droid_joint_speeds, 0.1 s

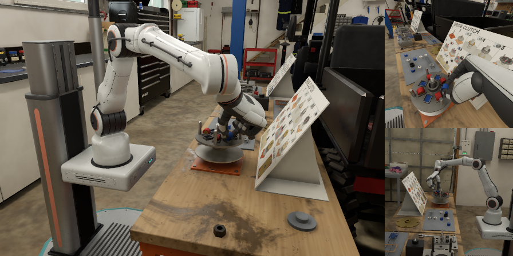R joints 35 25 78 7 115 -107, 560 -139 117, -30 40 -86, 77 64 3, 3, tips 22 50 176, 23 84 178, 9 64 89, -14 61 79, -31 59 72. Torso joints 317. Base. Camera 647 -954 419, -23 91 -33, 97 25 1

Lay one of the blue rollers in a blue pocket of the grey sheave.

[-0.01, 0.00, 0.05, 0.03, -0.06, 0.01, 1.00, 0.000, 0.000, 0.000, 0.000, 0.000, 0.000, 0.000, 0.000, 0.000, 0.000, 0.000, 0.000, 0.000, 0.000, 0.000, 0.000, 0.000, 0.000, 0.00]
